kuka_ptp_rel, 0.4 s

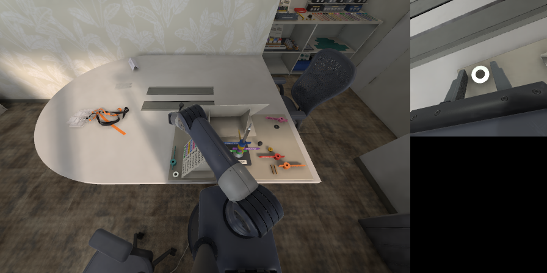R joints -34 86 42 -69 29 -86, 732 327 39, 74 -6 -67, -8 -100 0, 44. Torso joints 545. Base. Head 0 56. Camera 13 155 818, 56 0 -83, 0 -100 0

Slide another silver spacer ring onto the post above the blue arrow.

PTP_REL {A1 0.12, A2 1.30, A3 -1.32, A4 0.01, A5 -0.08, A6 -0.10}
